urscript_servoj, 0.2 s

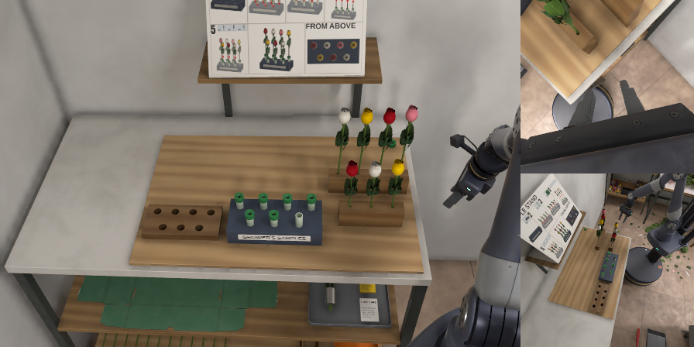R joints 57 30 102 27 45 -92, 343 -300 954, 32 10 -94, 29 -96 0, 42. Torso joints 529. Base. Camera -80 624 2014, 55 -42 -72, -65 -76 -5
servoj([0.9879, 0.5264, 1.7867, 0.4721, 0.7833, -1.6129])
rq_move(157)
set_torso([0.529])
set_base([0.000, 0.000, 0.0000])

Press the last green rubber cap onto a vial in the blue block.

servoj([0.9852, 0.6232, 1.6530, 0.5035, 0.7950, -1.5813])
set_base([0.000, 0.000, -0.0001])
